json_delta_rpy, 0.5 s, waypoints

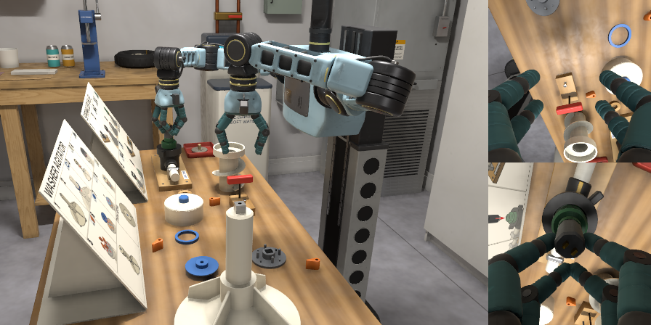R 488 -100 153, 0 0 -100, -94 -33 0, 21, tips 19 -18 131, 19 19 131, -19 5 130, -19 -4 130. L 371 300 229, 0 -1 -100, 97 -25 0, 59, tips 19 38 131, 19 -38 131, -19 -38 131, -19 38 131. Base. Camera 636 1230 568, -26 -89 -37, -96 27 2

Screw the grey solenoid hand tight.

{"right": {"position": {"x": 3.3, "y": -0.5, "z": 0.5}, "rotation": {"roll": 0.2, "pitch": -0.1, "yaw": -11.8}, "grip": 0.05, "thumb": {"thumb_x": 0.1, "thumb_y": 26.3, "thumb_z": -13.1}, "index": {"index_x": 0.0, "index_y": -37.7, "index_z": -22.9}, "middle": {"middle_x": 0.0, "middle_y": -33.8, "middle_z": -26.6}, "ring": {"ring_x": 0.0, "ring_y": 33.8, "ring_z": -26.9}}, "left": {"position": {"x": -0.6, "y": -0.7, "z": 0.2}, "thumb": {"thumb_x": 0.0, "thumb_y": -1.0, "thumb_z": 0.0}, "index": {"index_x": 0.0, "index_y": 0.3, "index_z": 0.0}, "middle": {"middle_x": 0.0, "middle_y": 0.3, "middle_z": 0.0}, "ring": {"ring_x": 0.0, "ring_y": -0.3, "ring_z": 0.0}}, "base": {"forward": 0.0, "left": 0.1, "turn_left": 0.0}}
